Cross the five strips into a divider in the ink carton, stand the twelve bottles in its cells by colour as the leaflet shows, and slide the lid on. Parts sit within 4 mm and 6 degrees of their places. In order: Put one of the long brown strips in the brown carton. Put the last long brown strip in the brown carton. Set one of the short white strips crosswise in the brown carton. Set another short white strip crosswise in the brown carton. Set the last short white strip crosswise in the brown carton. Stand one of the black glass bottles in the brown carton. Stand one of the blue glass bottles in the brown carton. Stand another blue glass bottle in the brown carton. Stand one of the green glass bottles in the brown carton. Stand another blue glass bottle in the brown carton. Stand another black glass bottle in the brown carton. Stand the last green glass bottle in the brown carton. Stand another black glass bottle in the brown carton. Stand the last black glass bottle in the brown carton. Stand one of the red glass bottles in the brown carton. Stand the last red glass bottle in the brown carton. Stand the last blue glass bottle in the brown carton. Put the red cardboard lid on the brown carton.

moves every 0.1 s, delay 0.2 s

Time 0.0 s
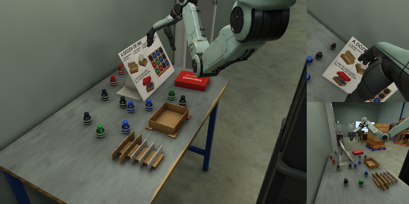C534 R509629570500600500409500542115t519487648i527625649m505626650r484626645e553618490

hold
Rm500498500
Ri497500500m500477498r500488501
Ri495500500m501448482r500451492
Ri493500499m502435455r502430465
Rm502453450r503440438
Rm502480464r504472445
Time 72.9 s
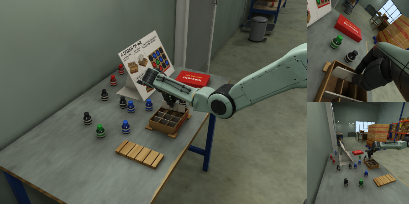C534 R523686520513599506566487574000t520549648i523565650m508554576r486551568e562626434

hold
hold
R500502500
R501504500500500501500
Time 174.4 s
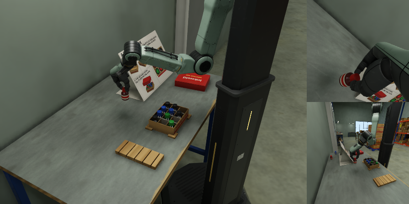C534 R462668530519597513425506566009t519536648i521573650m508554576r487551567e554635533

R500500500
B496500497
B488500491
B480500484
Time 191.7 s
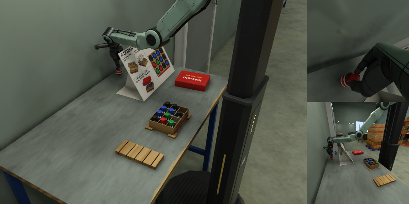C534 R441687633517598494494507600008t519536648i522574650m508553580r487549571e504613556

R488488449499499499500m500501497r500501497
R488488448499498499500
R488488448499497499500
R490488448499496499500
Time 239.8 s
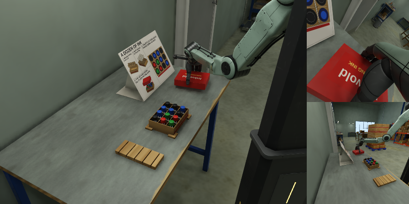C534 R556694605500600500534500594115t521475641i527633644m505633645r484632642e585624497

R491469477500485500500
R488477470500483500500
R485486465499482500500t496517505i499482506
R484493463499482500500
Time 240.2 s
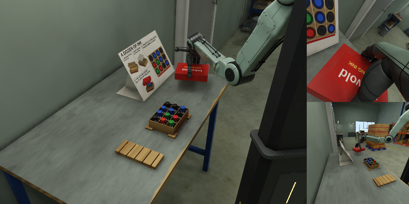C534 R554679599500600501518499598115t520474641i528633644m506633645r484632642e588628489

R483498462499482500500
R484501462499482500500
R484502462499482501500
R483502462499482501500
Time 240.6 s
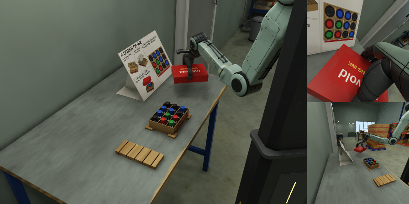C534 R546674583500600501490499600115t520474641i527633644m505632646r484632642e593633477

R484501461499482500500
R483501461499482500500t496516504r500492503
R483502462499482501500
R484502461499481501500
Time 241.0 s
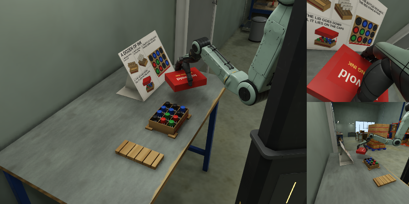C534 R539675566500600501463499593115t520474641i527633644m505632646r484632642e597635466

R484502461499482501500i499481505r501490503
R483502462499482500500
R483501462499482500500
R483502461499482501500
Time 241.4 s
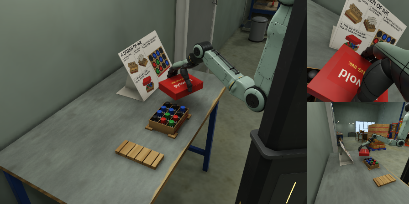C534 R532675548499600501439498579115t520474641i527634644m505632646r484632643e602637457

R483502461499482501500
R484503460498483500500
R484503463499487500500t496514504r500489503
R486505468499492501500
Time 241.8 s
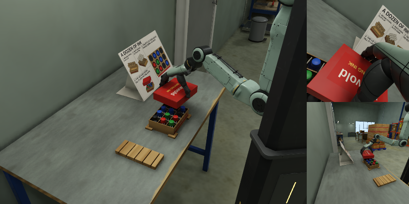C534 R524675531499600501419499559115t520474641i527633644m505632646r484632643e605637452

R490507478499496501500
R495508487
R498506494
hold
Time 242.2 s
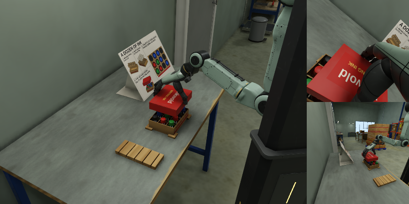C534 R518677518499600500412499547115t520474641i527633644m505632646r484631643e608637449

hold
hold
R498503492
R497507485499500501500
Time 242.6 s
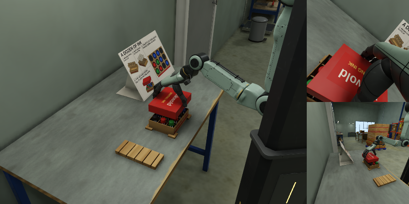C534 R518679516498600500412499547115t520474641i527633644m505632646r484631643e609637448

R497510484
R498512487
R499513493
R499512498
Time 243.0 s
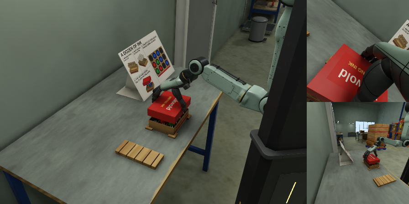C534 R517682511498600499412499547115t520474641i527633644m505632646r484631643e611637446

R500507499
hold
hold
R500500500
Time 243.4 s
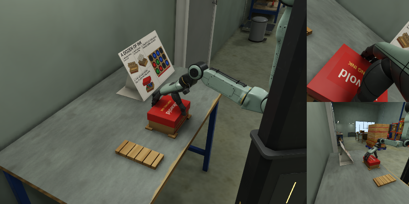C534 R516686509498600499412498547115t520474641i527633644m505632646r484631643e613636446

hold
R500503500t497515504i500482505r501488503
R500507499501500500500
R500509499
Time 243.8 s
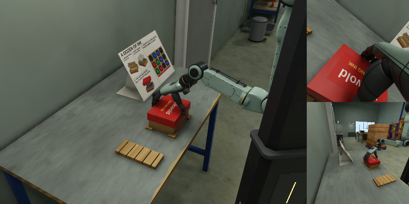C534 R516686509497600499412498547115t520474641i527633644m505632646r484631643e613636446

R500509500
R500510500
R500510500
R501506500
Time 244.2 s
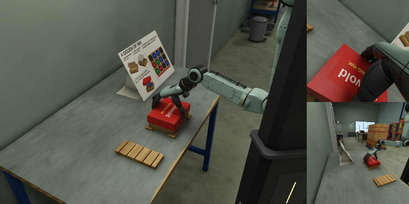C534 R516690509497600500412498547115t521474641i527633644m505632646r484631643e613636445

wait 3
R500501500t499508503i500491503m500496501r500494502
R500502500t499500500i500500501m500500501r500500501
Rt500499500i500501500m500501500r500501500
Rt499499499i500500499m500500499r500500499
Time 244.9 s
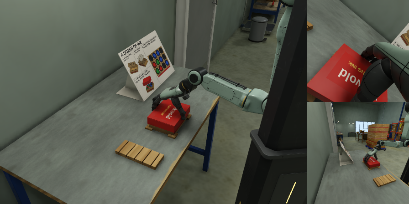C534 R516693509498600500412498547115t521474641i527633644m505632646r484631643e613636445

Rt498500499i500499499m500501498r500500499
Rt497500499i500500499r500501499
Rt500496497i500504497m500505496r500504497
Rt499493495i500509493m500510493r500511492
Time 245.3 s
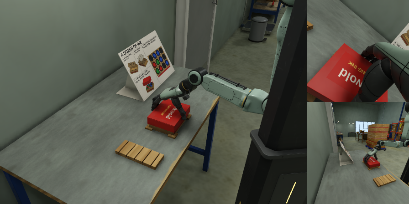C534 R516693509498600500412498547115t521471639i527635643m505634645r484633642e613636445

Rt498491491i500512490m500511492r500513489
Rt499496496i500508493m500509493r500508493
Rt500500499i500504498r500506495
Rt501502503r500503498
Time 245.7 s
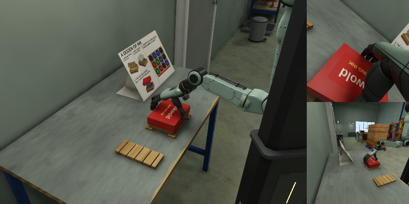C534 R516693509498600500412498547115t520463634i527643636m505643638r484643635e613636445

R500498500m500501500
R500490500
R500481500
R500475498
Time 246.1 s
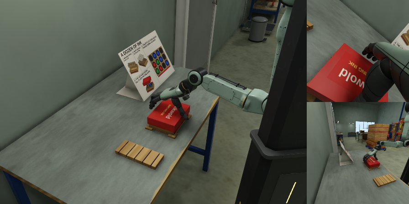C534 R516693509497600500412498547115t520464634i527648634m505648634r484648630e613636445

R500473496
R501471491
R502469485
R502468482
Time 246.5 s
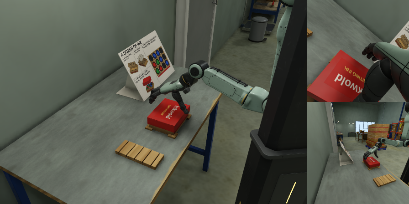C534 R516683508497600500412498547115t520464634i527648634m505648634r484649630e614636445

R502470482
R501477485
R501484489
R500491494
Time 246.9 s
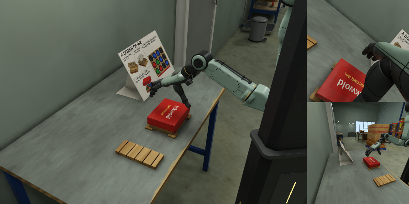C534 R517669501497600500412497547115t520464634i527648634m505648635r484649630e616636444

hold
hold
hold
hold
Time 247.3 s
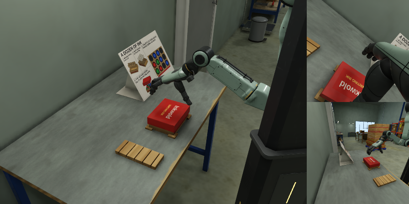C534 R517664498497600500412498547115t520464634i527648634m505648635r484649630e616636445

hold
hold
hold
hold
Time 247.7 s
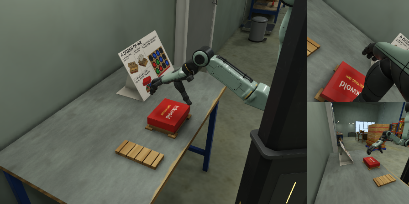C534 R517664498497600500412498547115t520464634i527648634m505648635r484649630e616636445

hold
hold
hold
hold
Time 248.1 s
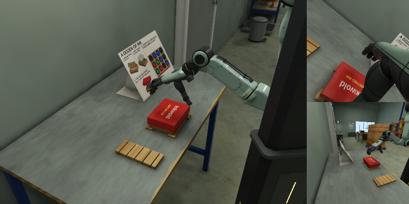C534 R517664498497600500412498547115t520464634i527648634m505648635r484649630e616636445

done
